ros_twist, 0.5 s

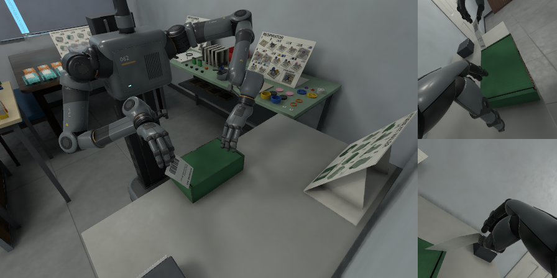R 556 -160 1002, 62 -10 -78, 77 -9 63, 14, tips 18 28 124, 24 51 121, 6 66 124, -14 66 121. L 549 124 931, 0 0 -100, -30 96 0, 96, tips 17 13 122, 29 -106 123, 6 -107 124, -18 -107 121. Base. Camera 1012 -361 1458, -62 48 -62, 64 77 -4

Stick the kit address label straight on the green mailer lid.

right_twist: {linear: {x: -0.065, y: 0.108, z: 0.031}, angular: {x: -0.13, y: -0.27, z: -0.57}}
right_gripper: {position: 0.011}
right_thumb: {thumb_x: 0.000, thumb_y: 0.000, thumb_z: 0.000}
right_index: {index_x: -0.001, index_y: -0.007, index_z: -0.002}
right_middle: {middle_x: 0.000, middle_y: 0.000, middle_z: 0.000}
right_ring: {ring_x: 0.000, ring_y: 0.000, ring_z: 0.000}
left_twist: {linear: {x: 0.000, y: 0.000, z: 0.000}, angular: {x: 0.00, y: 0.00, z: 0.00}}
left_gripper: {position: 0.096}
left_thumb: {thumb_x: 0.000, thumb_y: 0.000, thumb_z: 0.000}
left_index: {index_x: 0.000, index_y: 0.000, index_z: 0.000}
left_middle: {middle_x: 0.000, middle_y: 0.000, middle_z: 0.000}
left_ring: {ring_x: 0.000, ring_y: 0.000, ring_z: 0.000}
cmd_vel: {linear: {x: 0.000, y: 0.000}, angular: {z: 0.000}}
